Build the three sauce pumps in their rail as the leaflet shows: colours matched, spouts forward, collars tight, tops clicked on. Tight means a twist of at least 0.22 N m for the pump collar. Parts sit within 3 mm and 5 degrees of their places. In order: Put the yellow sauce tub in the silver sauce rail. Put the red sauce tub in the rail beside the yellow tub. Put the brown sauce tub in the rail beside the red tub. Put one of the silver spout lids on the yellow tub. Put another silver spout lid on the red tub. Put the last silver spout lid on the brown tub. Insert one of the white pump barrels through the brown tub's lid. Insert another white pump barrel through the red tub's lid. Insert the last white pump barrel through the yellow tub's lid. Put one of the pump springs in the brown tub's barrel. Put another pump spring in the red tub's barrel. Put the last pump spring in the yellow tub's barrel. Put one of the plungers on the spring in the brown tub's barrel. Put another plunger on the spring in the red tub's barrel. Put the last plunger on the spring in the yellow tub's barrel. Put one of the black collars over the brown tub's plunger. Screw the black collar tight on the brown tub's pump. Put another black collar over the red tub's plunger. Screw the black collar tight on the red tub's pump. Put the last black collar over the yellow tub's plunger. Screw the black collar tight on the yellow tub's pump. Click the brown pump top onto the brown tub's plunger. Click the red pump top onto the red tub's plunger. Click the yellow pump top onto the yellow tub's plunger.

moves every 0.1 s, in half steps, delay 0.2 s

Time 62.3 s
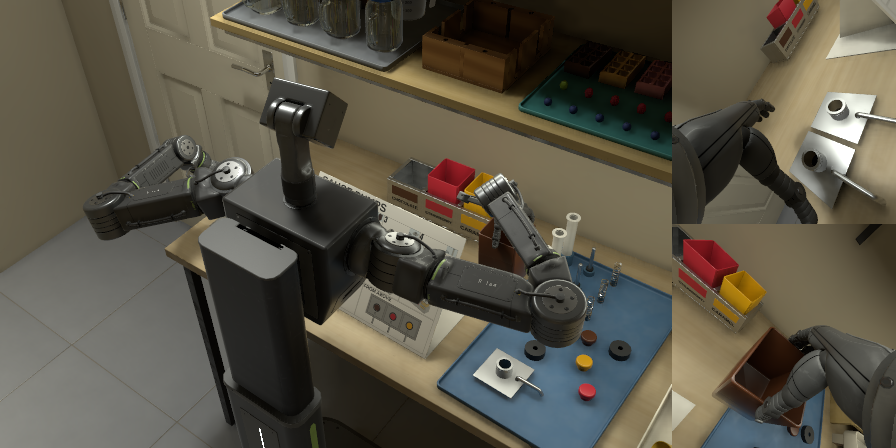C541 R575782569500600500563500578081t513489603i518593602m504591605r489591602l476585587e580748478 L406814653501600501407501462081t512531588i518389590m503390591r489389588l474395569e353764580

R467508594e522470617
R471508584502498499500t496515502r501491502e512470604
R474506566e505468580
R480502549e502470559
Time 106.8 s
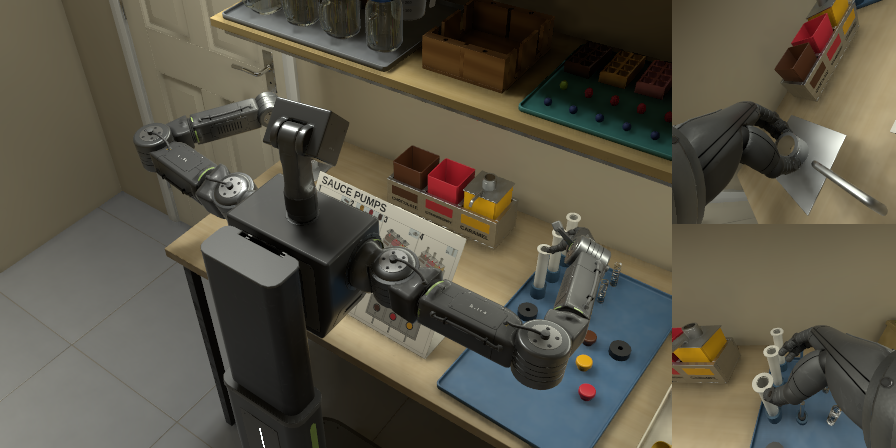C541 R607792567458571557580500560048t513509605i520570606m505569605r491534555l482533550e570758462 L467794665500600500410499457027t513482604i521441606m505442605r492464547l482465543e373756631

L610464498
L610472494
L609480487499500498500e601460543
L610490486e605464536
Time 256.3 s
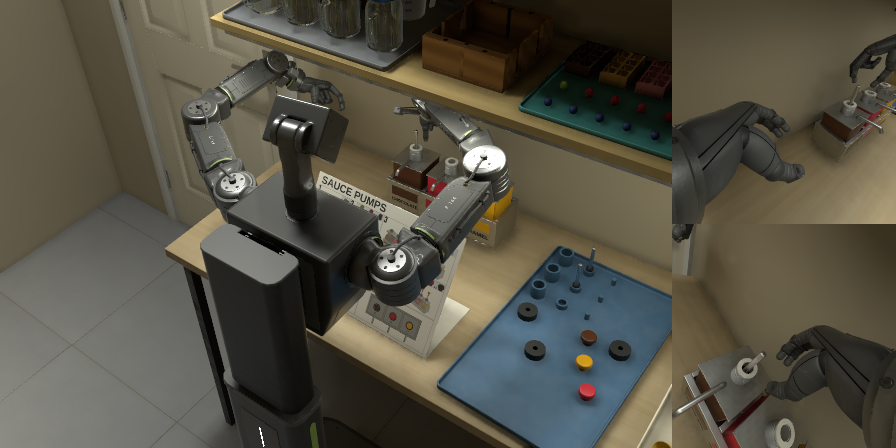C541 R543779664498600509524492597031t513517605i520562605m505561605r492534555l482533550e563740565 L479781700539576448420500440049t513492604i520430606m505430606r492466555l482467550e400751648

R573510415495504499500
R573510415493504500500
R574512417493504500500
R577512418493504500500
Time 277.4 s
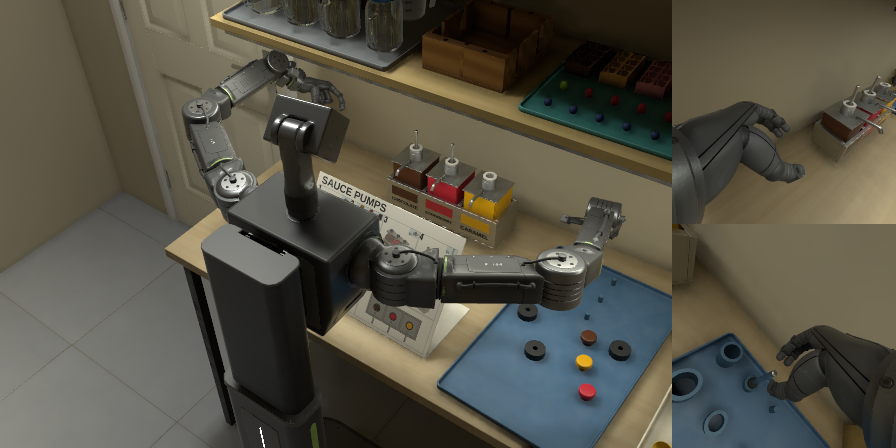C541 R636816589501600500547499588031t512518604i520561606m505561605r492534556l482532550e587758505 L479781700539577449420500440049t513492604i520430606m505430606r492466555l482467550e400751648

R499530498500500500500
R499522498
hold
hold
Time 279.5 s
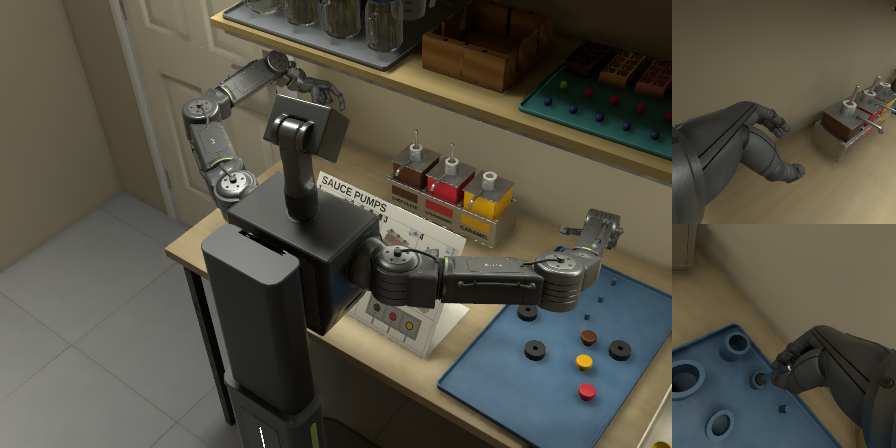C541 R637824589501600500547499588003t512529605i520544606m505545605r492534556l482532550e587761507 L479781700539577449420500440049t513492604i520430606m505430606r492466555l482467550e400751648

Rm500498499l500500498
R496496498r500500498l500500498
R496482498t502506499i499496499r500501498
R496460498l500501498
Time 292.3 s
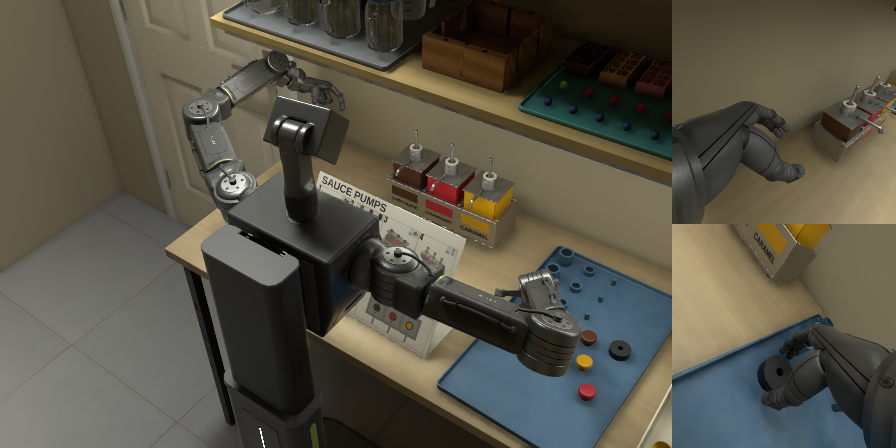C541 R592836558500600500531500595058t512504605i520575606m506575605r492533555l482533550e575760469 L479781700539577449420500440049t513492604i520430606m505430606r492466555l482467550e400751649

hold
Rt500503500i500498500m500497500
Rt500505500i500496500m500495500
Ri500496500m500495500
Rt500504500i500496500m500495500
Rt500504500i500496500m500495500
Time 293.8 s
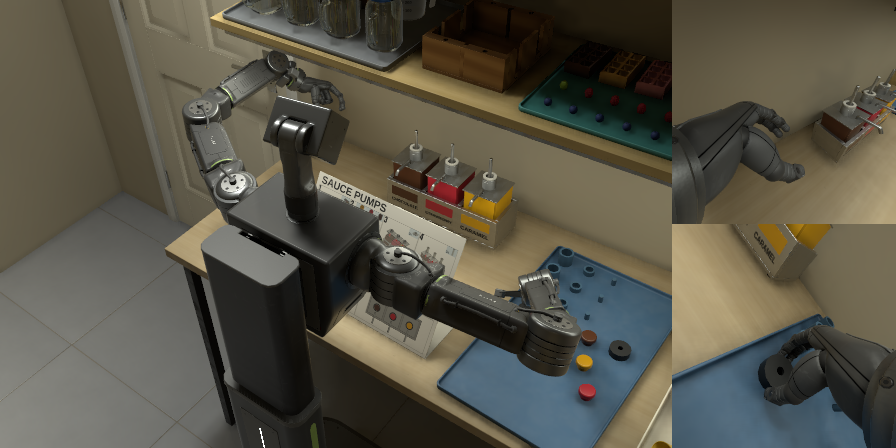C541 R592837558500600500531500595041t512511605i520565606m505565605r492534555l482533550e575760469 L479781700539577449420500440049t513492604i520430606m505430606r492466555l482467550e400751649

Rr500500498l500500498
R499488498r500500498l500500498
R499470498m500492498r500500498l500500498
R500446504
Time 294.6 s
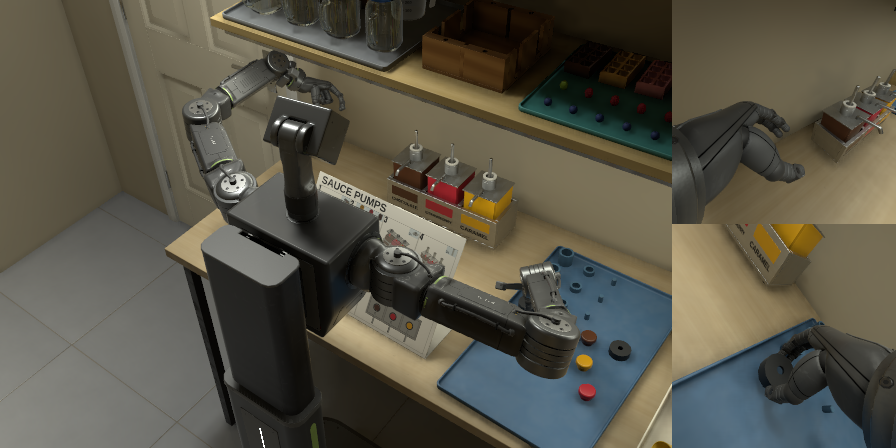C541 R592829559500600500531500595039t513512604i520564605m505564605r492534550l482533545e574759468 L479781700539577449420500440049t513492604i520430606m505430606r492466555l482467550e400751649

R489410564
R488412567500496500500e531478554 Le504500500
R487412568r499501499l500501499e531472561
R487414568e530468563
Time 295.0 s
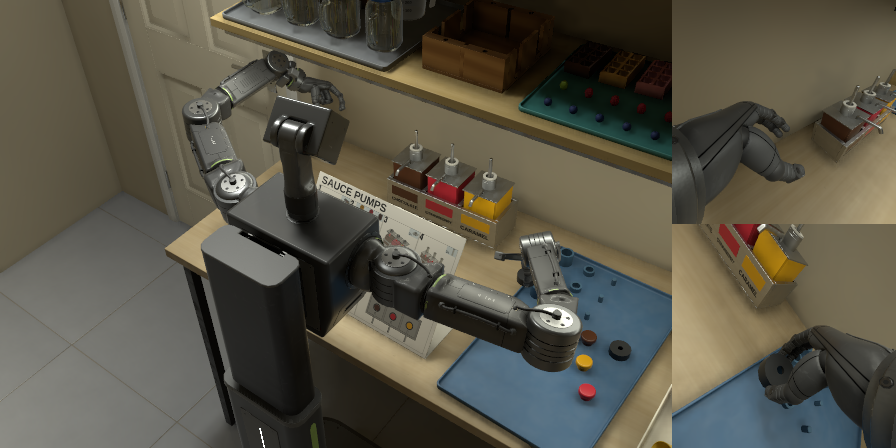C541 R591814568499600500531500595039t513512604i520564605m505564605r492534548l482534544e576758472 L479781700539577449420500440049t513492604i520430606m505430606r492466555l482467550e400751649

R483418566502496499500e526470564
R478426569502494499500
R466436573502494499500
R454446580500492500500
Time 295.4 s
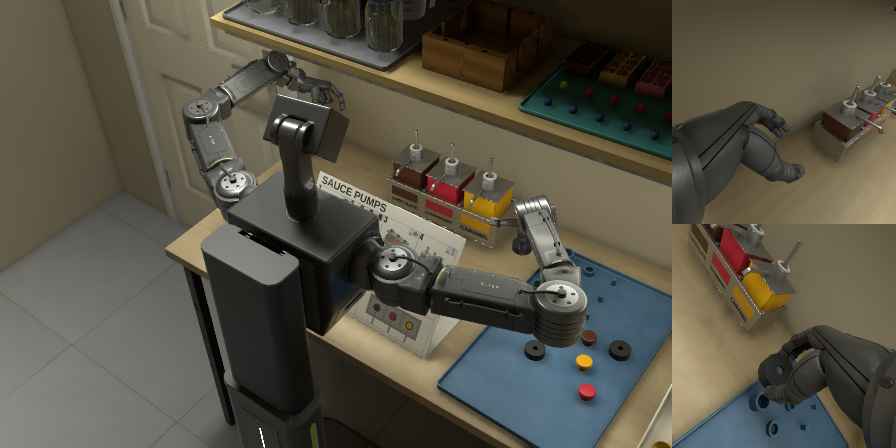C541 R589800580499600500529500596039t513512604i520564605m505564605r491535547l482535543e581753482 L479781700539577449420500440049t513492604i520430606m505430606r492466555l482467550e400751649

R449454583500492500500
R447458587500490500500
R448460589502490499500
R446460590502490499500e502466598
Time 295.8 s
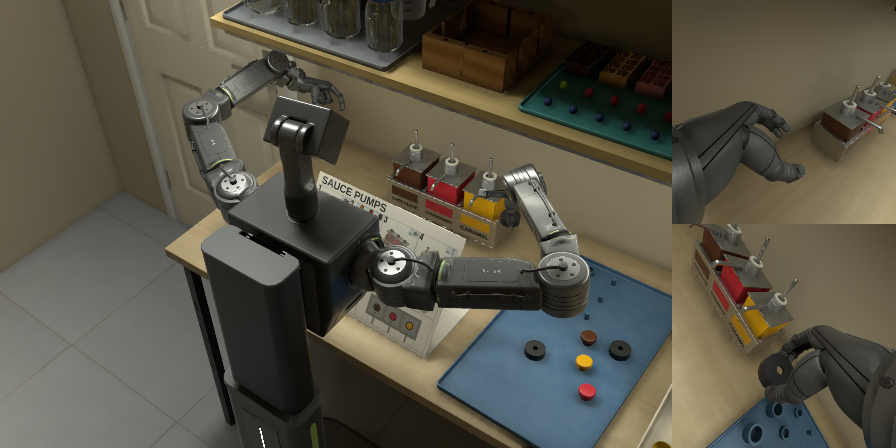C541 R582790593500600500524500597039t513512604i520564605m505564605r491535547l482535543e585748495 L479781700539577449420500440049t513492604i520430606m505430606r492466555l482467550e400752649

R445464588502490499500e498466599
R442466587503490501500t500515498r500501499e491468600
R440468588503490501500
R439472589503488501500
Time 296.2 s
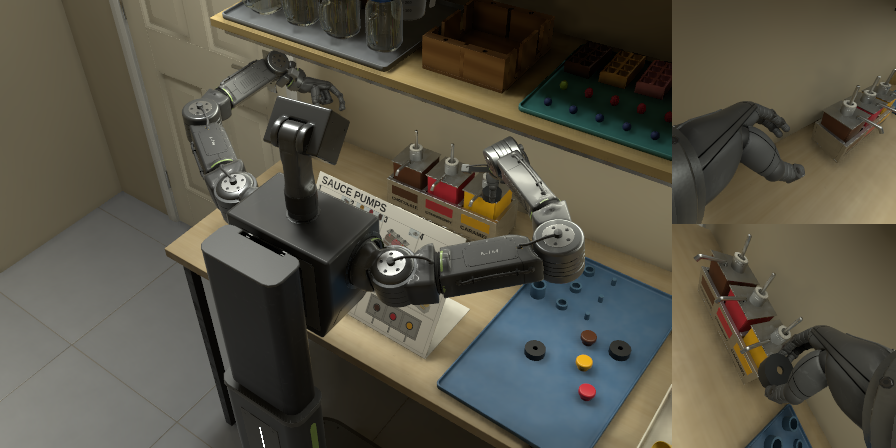C541 R574784608500600500519500598039t513513604i520564605m505564605r491535547l482535543e586742512 L479781700539577449420500440049t513492604i520430606m505430606r492466555l482467550e400752649

R436476588502486499500
R435482587502486499500
R436486584502486499500
R435488582503484501500e461490592
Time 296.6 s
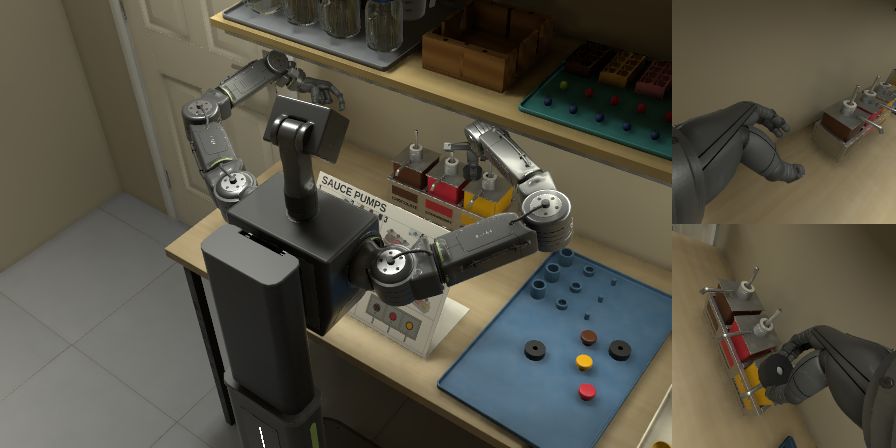C541 R563779624500600500512500599039t512512604i520564605m505564605r491536547l482535543e583738528 L479781700539577449420500440049t513492604i520430606m505430606r492466555l482467550e400751648

R437490583503484501500
R437488583502484499500
R437488583502486499500
R436488584502484499500
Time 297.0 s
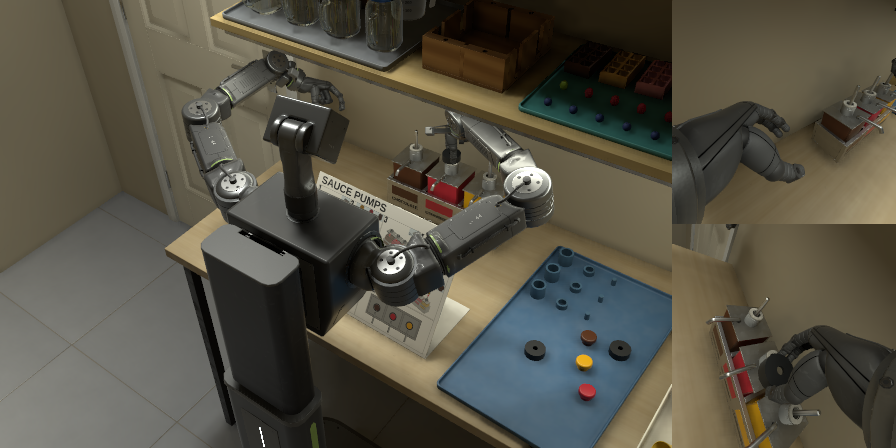C541 R552777639499600500503500600039t512512604i520564605m505564605r491536547l482535543e577737544 L479781700539577449420500440049t513492604i520430606m505430606r492466555l482467550e400752648

R438488585503484501500
R446490585503480501500
R457494581503480501500
R469498569502480499500
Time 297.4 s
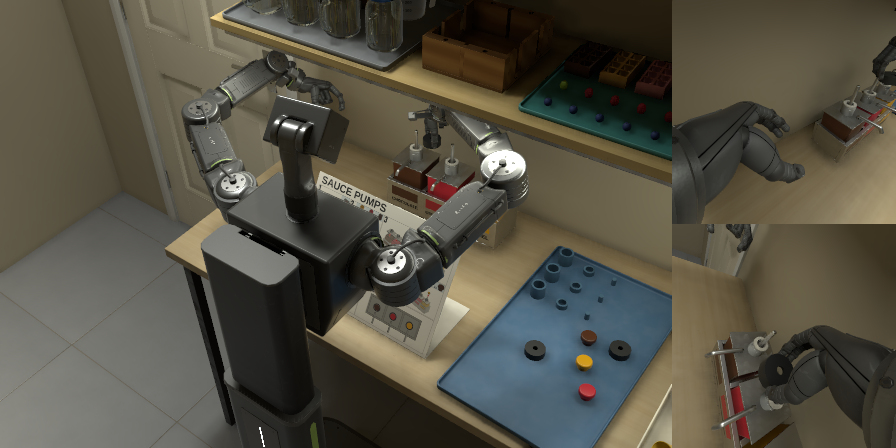C541 R542775654500600499494501600039t512512604i520564605m505564605r491536547l482535543e568737559 L479781700539577449420500440049t513492604i520430606m505430606r492466555l482467550e400752648

R478498554502484499500
R486500536502488499500
hold
hold
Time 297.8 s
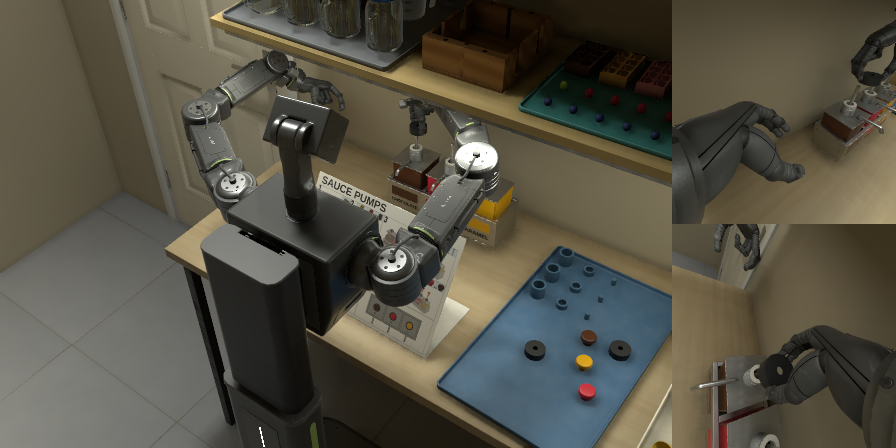C541 R535774666499600499483501598039t512512604i520564605m505563605r491536547l482535543e556740571 L479781700539577449420500440049t513492604i520430606m505430606r492466555l482467550e400752648

hold
hold
hold
hold
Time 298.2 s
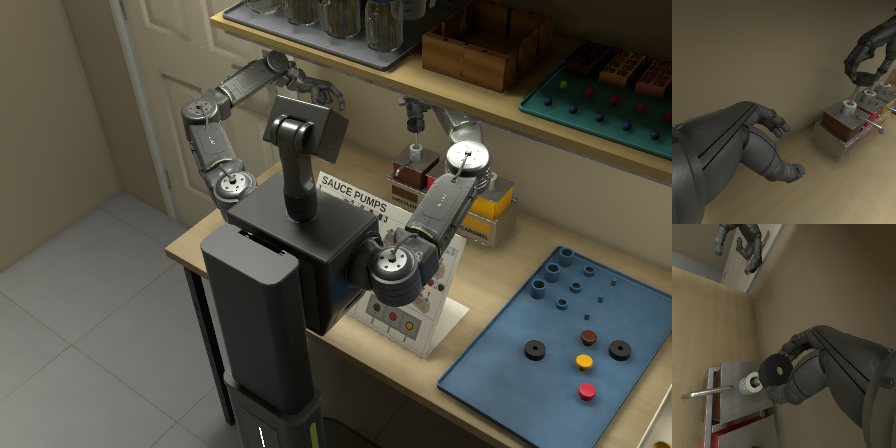C541 R534774669500600500480500598039t512512604i520564605m505563605r491536547l482535543e553741573 L479781700539577449420500440049t513492604i520430606m505430606r492466555l482467550e400752648

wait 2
R500498493
hold
R501498495
hold
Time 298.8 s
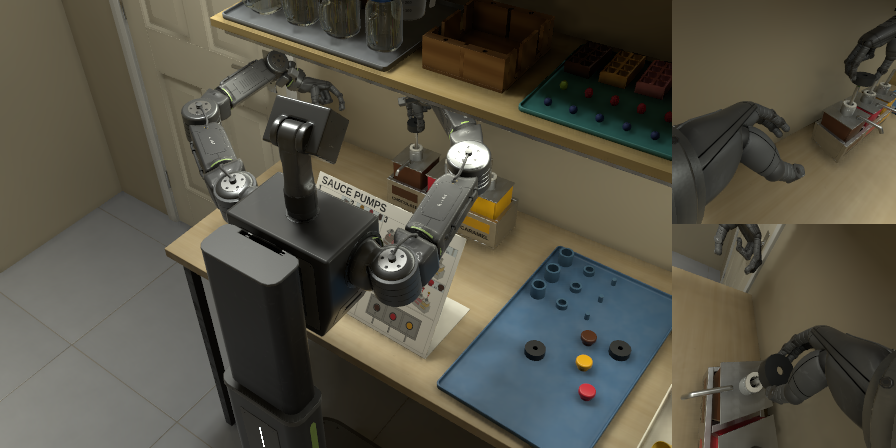C541 R534774669500600500480500598039t512512604i520564605m505563605r491536547l482535543e554741573 L479781700539576448420500440049t513492604i520430606m505430606r492466555l482467550e400752648

hold
R500498496
Rt502516498m500493499
R500500496
R501504497e497498502
R501508497501500502500e497502502
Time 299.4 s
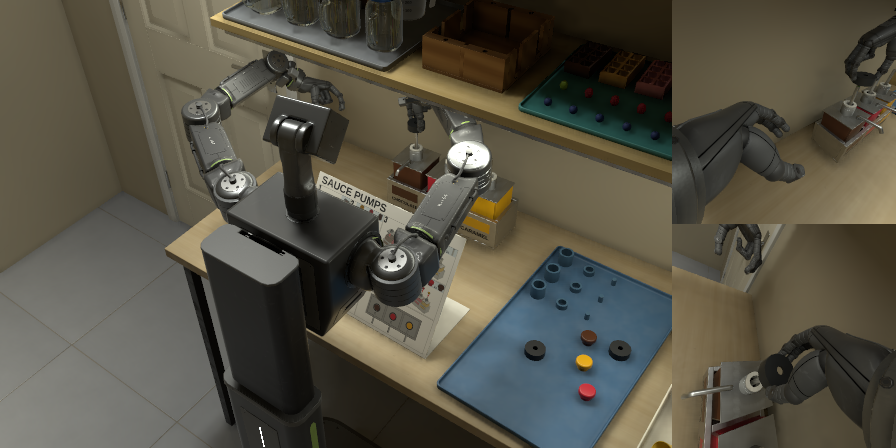C541 R534774669500600500480500598039t512512604i520564605m505563605r491536547l482535543e554741573 L479781700539576448420500440049t513492604i520430606m505430606r492466555l482467550e400752648

R501510497
R502512499
R500510500501500502500
R500512500
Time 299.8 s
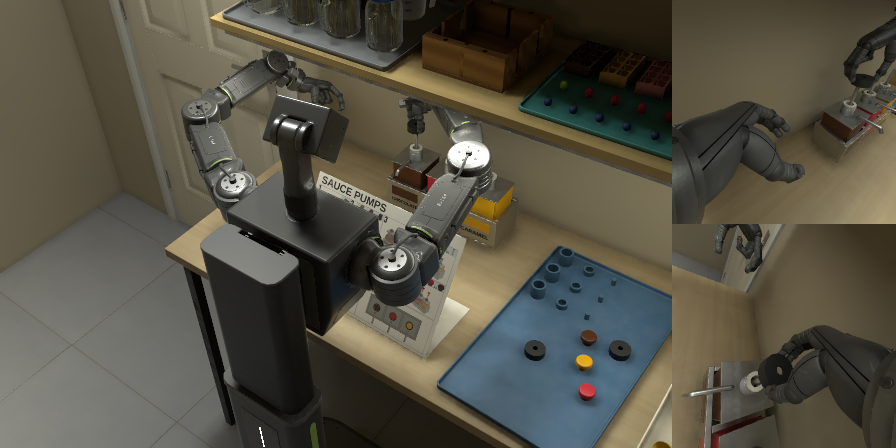C541 R534776669499600500480500598039t513512605i520564606m505563605r491536547l482535543e554741573 L479781700539576448420500440049t513492604i520430606m505430606r492466555l482467550e400752648

R501512497
R500512496
R500512496
R500512496
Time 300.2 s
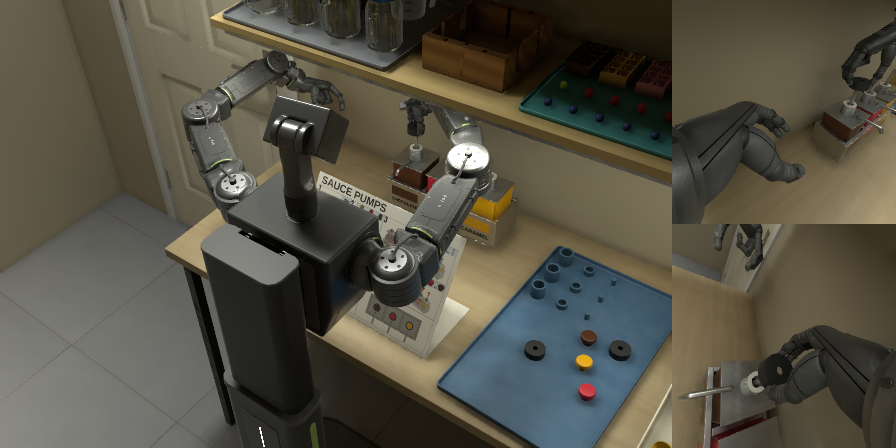C541 R535778670499600500480499598039t513512605i520564606m505563605r491536547l482535543e554743573 L479781700539576449420500440049t513492604i520430606m505430606r492466555l482467550e400752648

R500512496
R501512497502498499500
R501514497502496499500
R502514496500490500500
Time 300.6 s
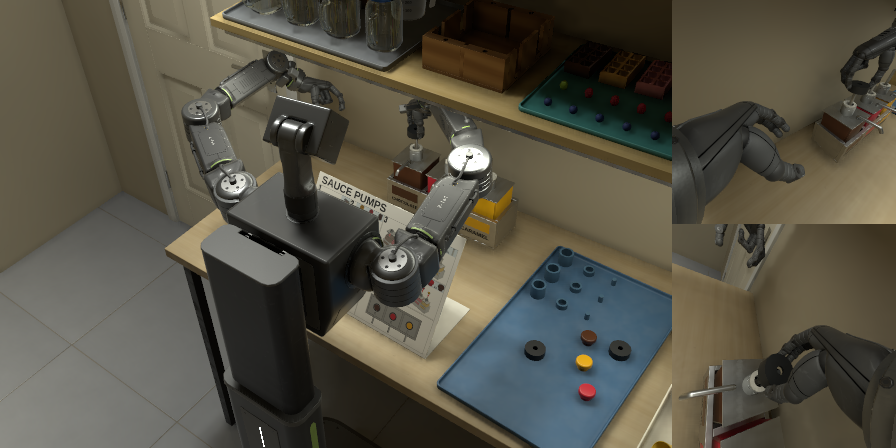C541 R534780670499600500480499598039t513512605i520564606m505563605r491536547l482535543e554744573 L479781700539576449420500440049t513492604i520430606m505430606r492466555l482467550e400752648

R502514496501486502500
R501514495501482502500
R500514496500480500500
R500514496500480500500
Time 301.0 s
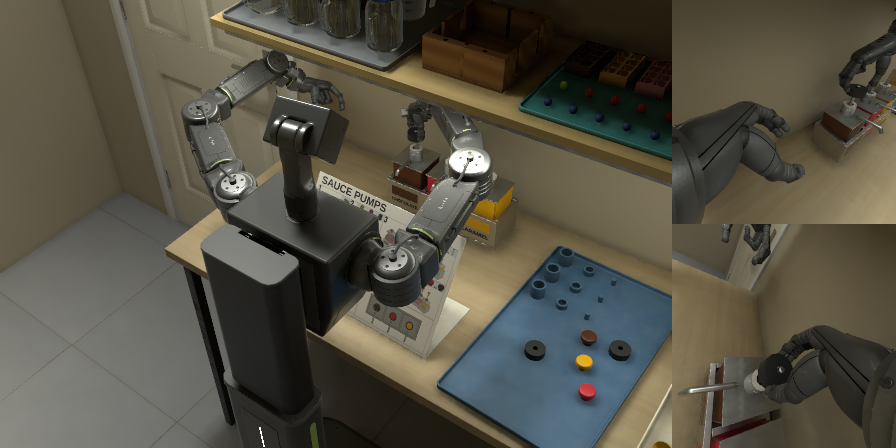C541 R535783670499600501475499597039t513512605i520564606m505563605r491536547l482535543e555746574 L479781700539576449420500440049t513492604i520430606m505430606r492466555l482467550e400752648

R501512497500480500500
R500512496500480500500
R500512496500480500500
R500512496502480499500
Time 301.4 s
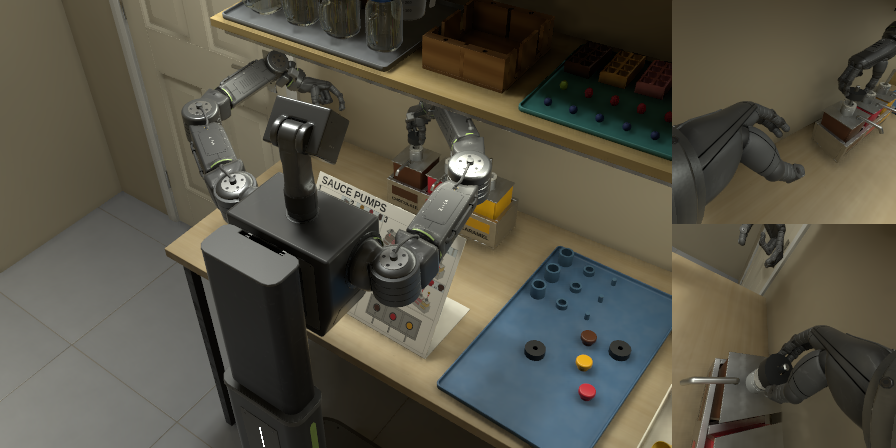C541 R535785670498600501464499593039t513512605i520564606m505563605r491536547l482535543e554749574 L479781700539577449420500440049t513492604i520430606m505430606r492466555l482467550e400752648

R500512496500482500500
R500514496500486500500
R498512497
R498508497500496500500
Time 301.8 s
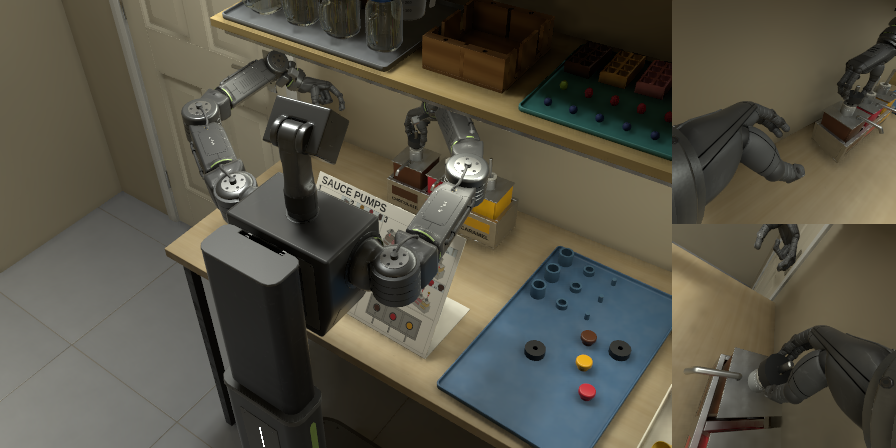C541 R535788670499600500454499589039t513512605i520564606m505563605r491536547l482535543e552751576 L479781700539577449420500440049t513492604i520430606m505430606r492466555l482467550e400752648

Rt500516497i500492498
hold
hold
hold
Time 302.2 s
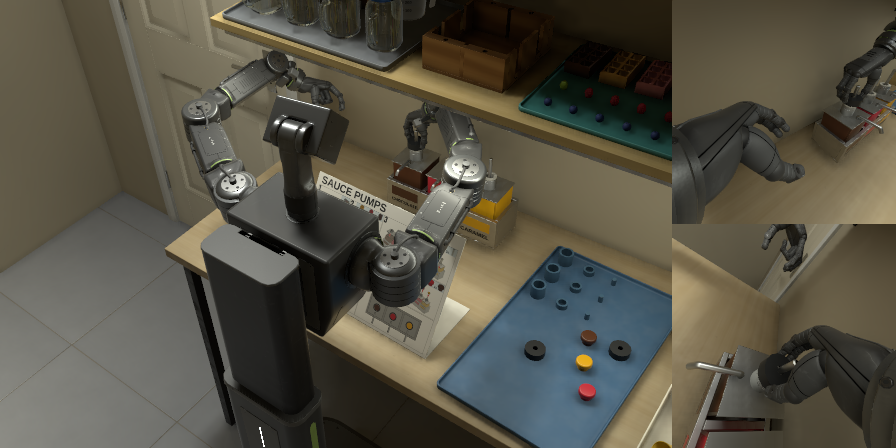C541 R535789670498600500450499587039t512512605i520564605m505563605r491536547l482535543e551753577 L479781700539576449420500440049t513492604i520430606m505430606r492466555l482467550e400752648

R501498495503500498500
R501498495504500495500
R501498495504500495500
R501500495504500495500
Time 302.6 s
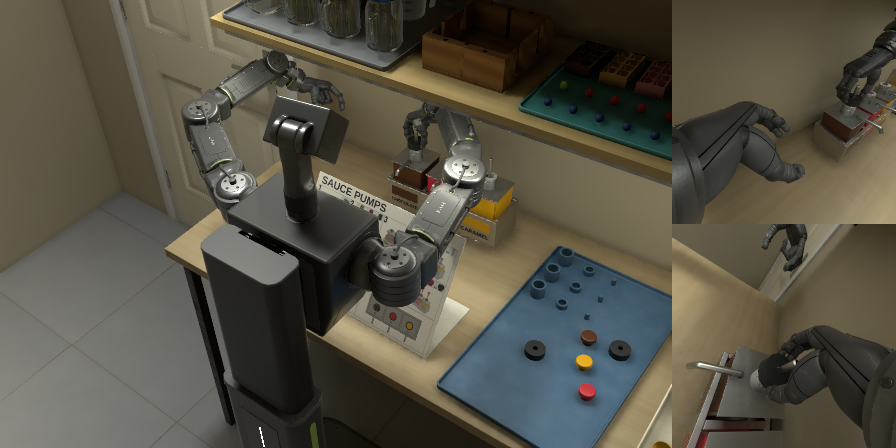C541 R535789670499600500450499587039t512513604i521564605m505564605r491536547l482535543e551753576 L479781700539576449420500440049t513492604i520430606m505430606r492466555l482467550e400752648

R501502495
R499504494t502515498
R500506496
R500508496
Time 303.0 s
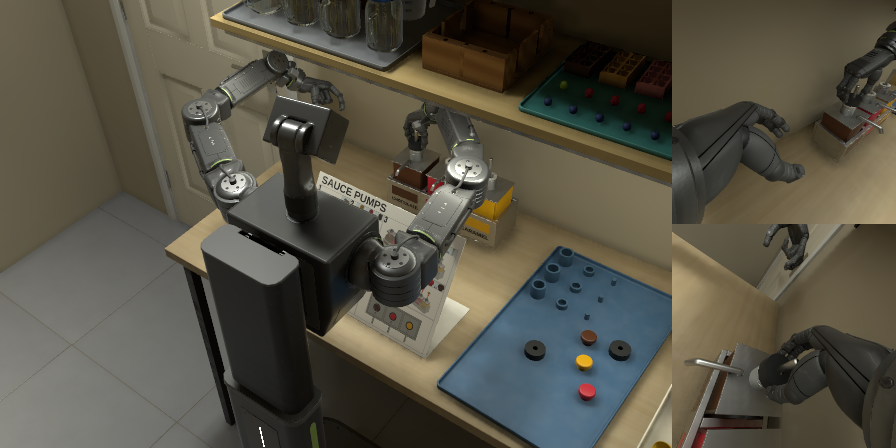C541 R535790670501600503450499587039t512513604i521564605m505564605r491536547l482535543e553753575 L479781700539576448420500440049t513492604i520430606m505430606r492466555l482467550e400752648

R500508496
R500508496
R500506496
R500506496
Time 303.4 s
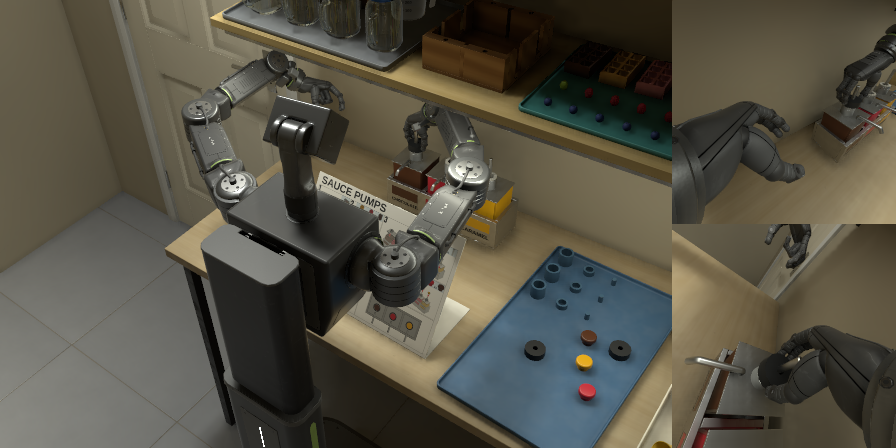C541 R535791670502600503450498587039t512512605i521564605m505563605r491536547l482535543e553753575 L479781700539576448420500440049t513492604i520430606m505430606r492466555l482467550e400752648

R500506496
R500498496
hold
hold
hold
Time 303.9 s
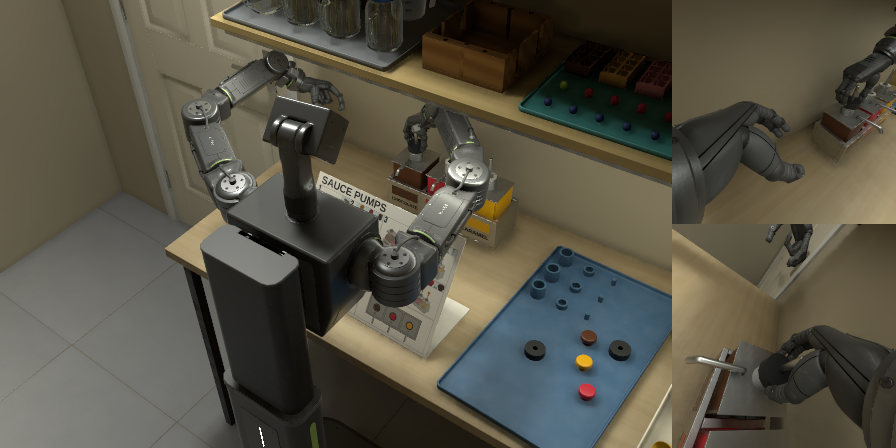C541 R535792670502600503450498587039t512513605i521564605m505564605r491536547l482535543e553754575 L479781700539577449420500440049t513492604i520430606m505430606r492466555l482467550e400752648

hold
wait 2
R500500496500512500500t503516497i498492499m500492497
R500500496500526500500
R501500495502538499500
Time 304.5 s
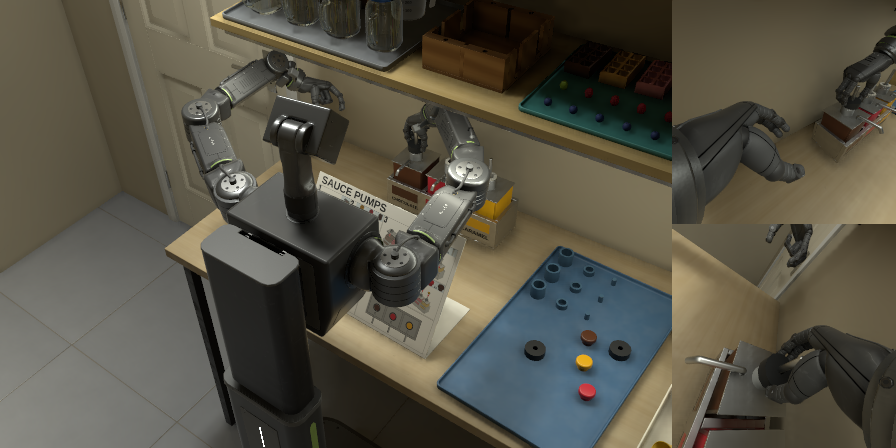C541 R535792670502600503450499587039t512513605i521564605m505563605r491536547l482535543e553754575 L479781700539576448420500440049t513492604i520430606m505430606r492466555l482467550e400752648

R500500496503544501500
R499500494501546502500
R500500496501546502500
R498500497500546500500
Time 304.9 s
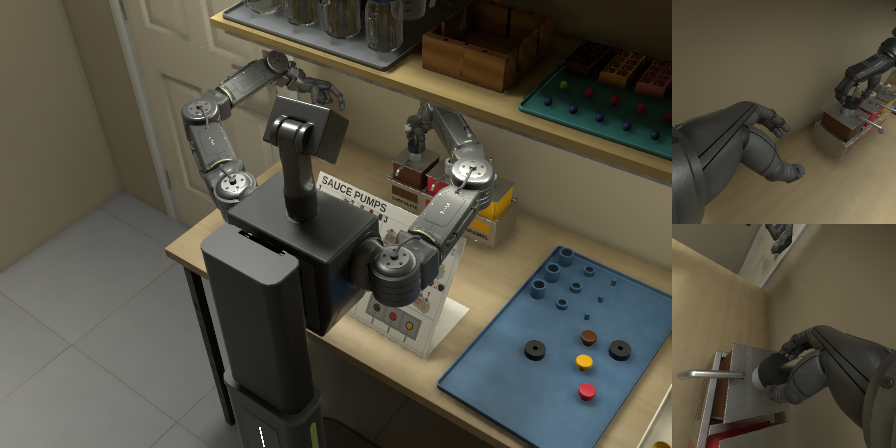C541 R535792670502600503470498595039t513513604i520565605m505563605r491536547l482535543e556752574 L479781700539576449420500440049t513492604i520430606m505430606r492466555l482467550e400752648

R498500497500546500500
R498500497500546500500
R498500497500546500500t501515498
R500500496502546499500
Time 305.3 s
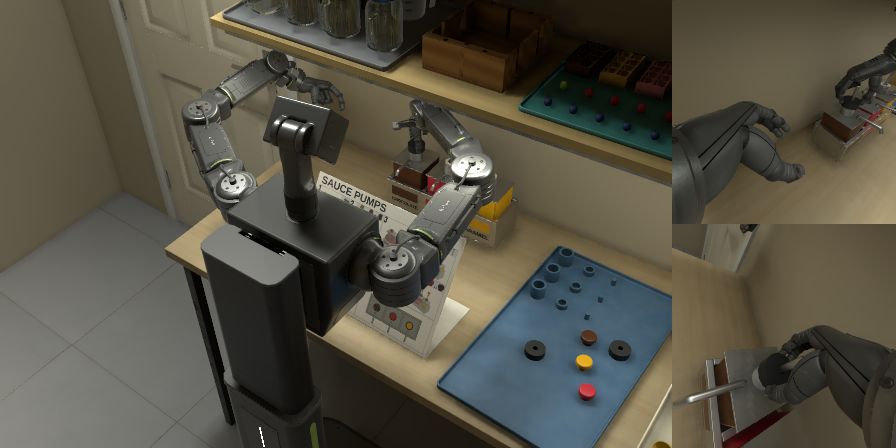C541 R535792670503600502497499600039t513513604i520565605m505564605r491536547l482535543e556749573 L479781700539576449420500440049t513492604i520430606m505430606r492466555l482467550e400752648

R500500496500546500500
R500500496500548500500
R500500496500548500500
R500500496502546499500
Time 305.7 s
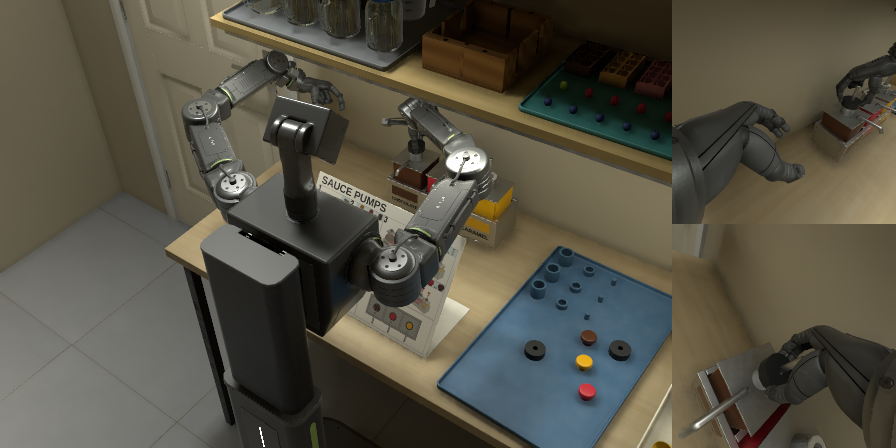C541 R535792670503600501523498597039t512513604i520564605m505564605r491536547l482535543e554746574 L479781700539576448420500440049t513492604i520430606m505430606r492466555l482467550e400752648

R499500498502546499500
R501500497500546500500
R499500498500546500500
R501500497500534500500
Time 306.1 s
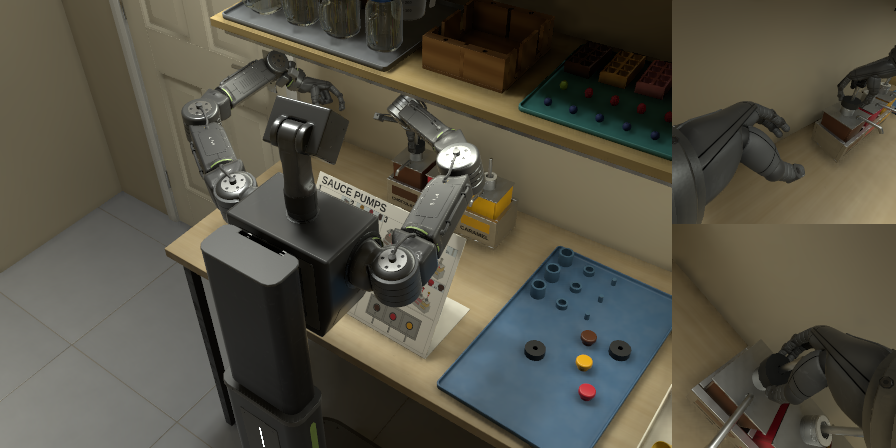C541 R535792670503600501549498587039t512512604i520564605m505563605r491536547l482535543e550744576 L479781700539577449420500440049t513492604i520430606m505430606r492466555l482467550e400752648

hold
R500500496500508500500
hold
Rt504516497m500493498
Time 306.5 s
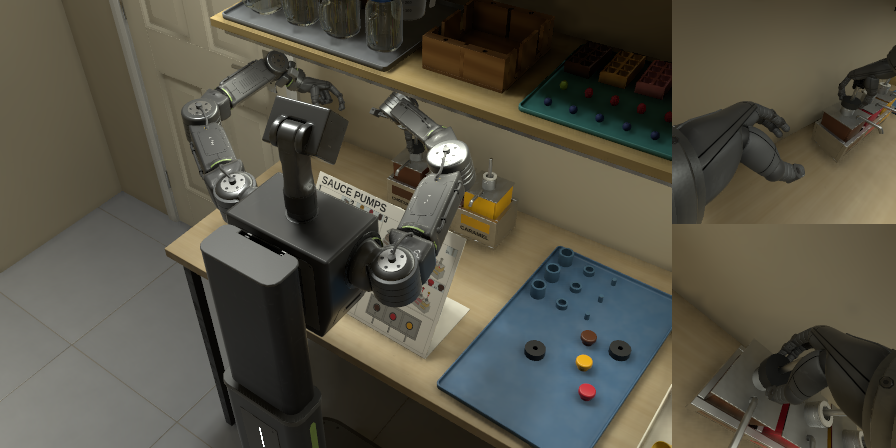C541 R535792670503600500564498577039t512512604i520564605m505563605r491536547l482535543e545744579 L479781700539576449420500440049t513492604i520430606m505430606r492466555l482467550e400752648

hold
Rt502510499i500495499m500496499
Rt500501500i500499500m500499500
Rt499499500i500501500m500501500
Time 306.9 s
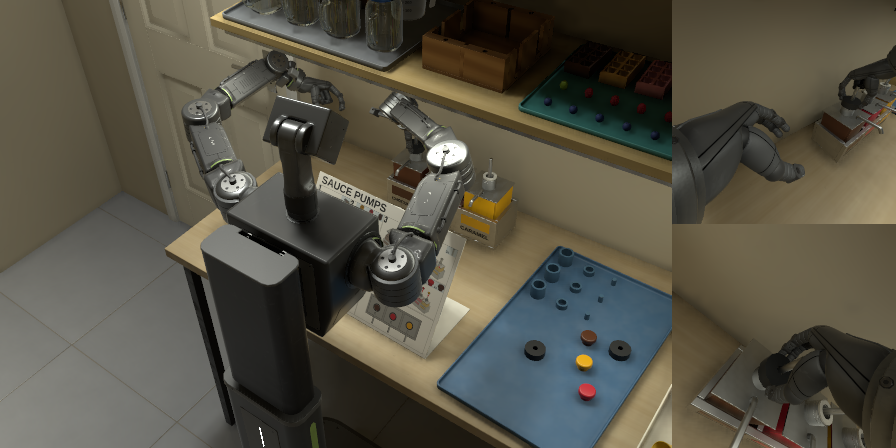C541 R535792669503600500564499577039t513512604i520564605m505563605r491536547l482535543e545744579 L479781700539577449420500440049t513492604i520430606m505430606r492466555l482467550e400752648

Rt499498500i500501500m500501500
Rt499498500i500502500m500502500
Rt500498500i500502500m500503500
Rt500495500i500506500m500507500r500499502l500499502
Rt501496500r500499503
Rt501498500r500497504l501498505
Rr500499505l500500503
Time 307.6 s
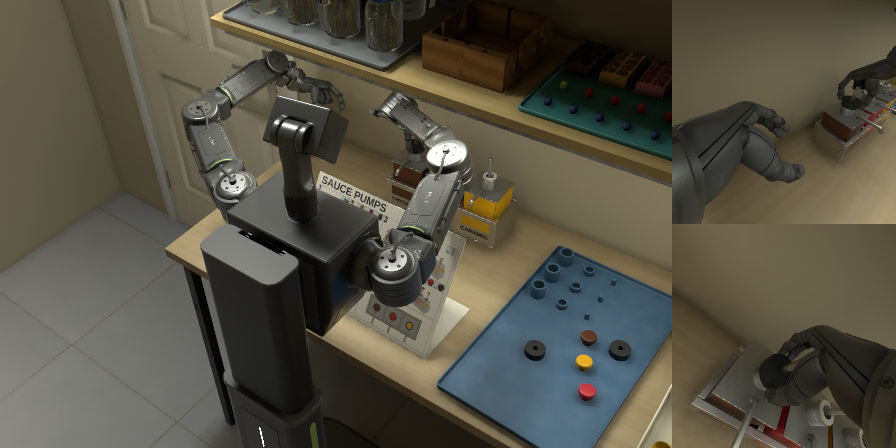C541 R535792670503600500564499577048t512508604i520568605m505568605r491536547l482535543e545744579 L479781700539576448420500440049t513492604i520430606m505430606r492466555l482467550e400752648

Rl500500503
R501496497502500503500r500501503l500500501
R498496497501486506500r500500502l500500501
R498496497500450504500r500500502l500500501e538522482
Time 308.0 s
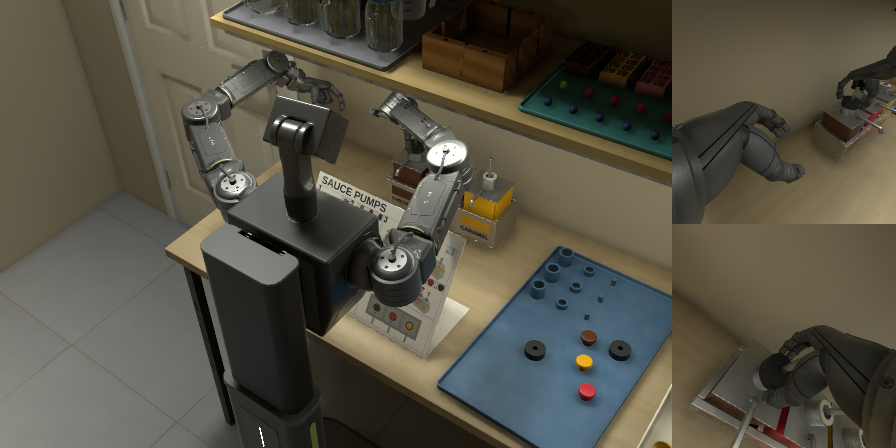C541 R535792670503600500564499577053t512506604i520572605m505572605r491534553l482534548e545744579 L479781700539576449420500440049t513492604i520430606m505430606r492466555l482467550e400752648

R500498496499416503500
R504498495500394500500l501499502
R504498495501386502500
R502498496503384501500l500499501
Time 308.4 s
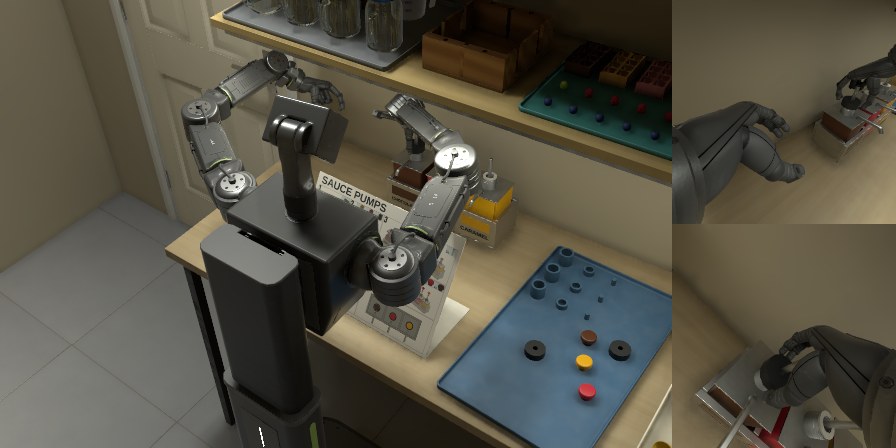C541 R534792670500600499545500589053t513506604i520572605m505572605r492534555l482534549e550746577 L479781700539576448420501440049t513492604i520430606m505430606r492466555l482467550e400751648

R501498497503384501500
R502500499503384501500e462528527 Le505502501
R501500497501398502500e439508538
R499498498504432502500e448498533
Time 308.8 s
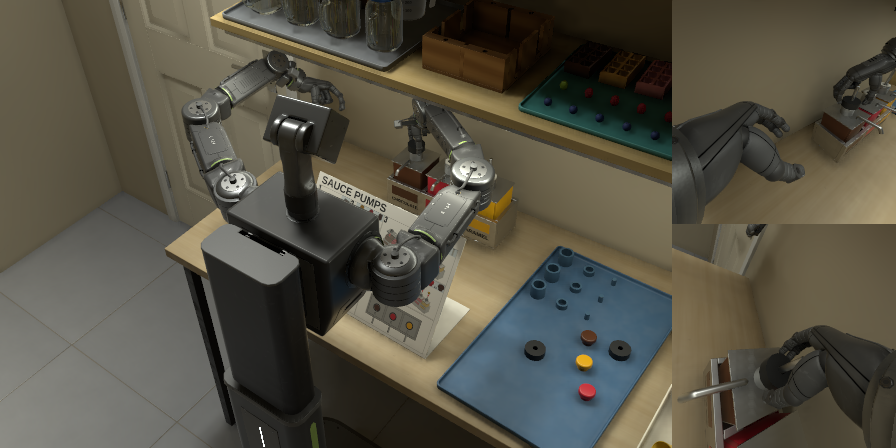C541 R535792669501600499481501598053t513506604i520572605m505572605r492534555l482533550e555753574 L479781700539577449420500440049t513492604i520430606m505430606r492466555l482467550e400751648

R498496497503466501500
hold
hold
hold
